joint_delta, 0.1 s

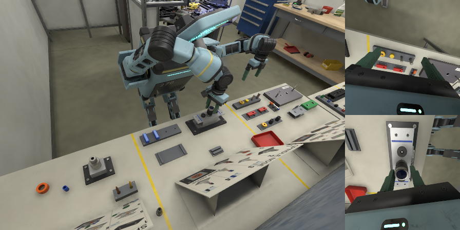R joints 168 -7 -123 96 -37 60 148, 406 70 117, -1 0 -100, -97 -23 1, 40. L joints 130 98 -70 128 109 -113 35, 300 454 161, 0 -1 -100, -1 100 -1, 110. Torso joints 358. Base. Camera 844 -456 734, -57 37 -73, 46 88 8

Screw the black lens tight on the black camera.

R445534556498422548431500 L501496502499501498503500 T499 B500500500
